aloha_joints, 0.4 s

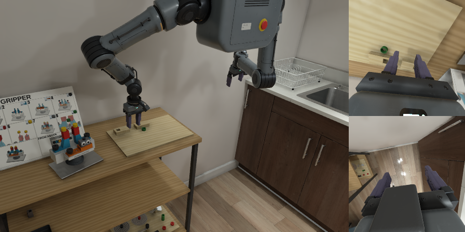R joints -14 -4 24 113 19 -80 -43, 350 -446 164, 24 -21 -95, -3 -98 21, 94. L joints 30 62 -78 105 -48 -37 120, 303 321 86, 7 1 -100, -7 100 1, 43. Torso joints 774. Base. Camera -788 855 775, 72 -52 -47, -57 -82 4
[0.529, 1.074, -1.355, 1.839, -0.845, -0.647, 2.099, 0.46, -0.251, -0.068, 0.412, 1.971, 0.340, -1.401, -0.753, 1.00, 0.774, 0.000, 0.000, 0.000]

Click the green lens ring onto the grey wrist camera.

[0.578, 0.831, -1.334, 1.660, -1.009, -0.656, 2.169, 0.46, -0.250, -0.070, 0.413, 1.971, 0.339, -1.400, -0.754, 1.00, 0.774, 0.000, 0.000, 0.000]
